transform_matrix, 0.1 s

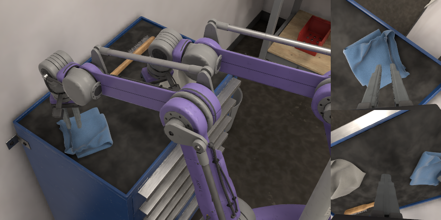R 399 298 1083, 20 15 -97, -31 95 9, 0. L 382 532 1016, 0 -3 -100, 12 99 -3, 19. Camera -391 416 1974, 63 -13 -77, -18 -98 2
right matrix: -0.932 -0.305 0.196 0.399 -0.279 0.948 0.152 0.298 -0.232 0.087 -0.969 1.083; gripper: 0.000
left matrix: -0.993 0.115 0.001 0.382 0.115 0.993 -0.029 0.532 -0.004 -0.029 -1.000 1.016; gripper: 0.019

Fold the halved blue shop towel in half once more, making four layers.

right matrix: -0.932 -0.305 0.196 0.399 -0.279 0.948 0.151 0.299 -0.232 0.086 -0.969 1.082
left matrix: -1.000 -0.007 0.001 0.358 -0.007 0.997 -0.079 0.561 -0.001 -0.079 -0.997 1.009; gripper: 0.018
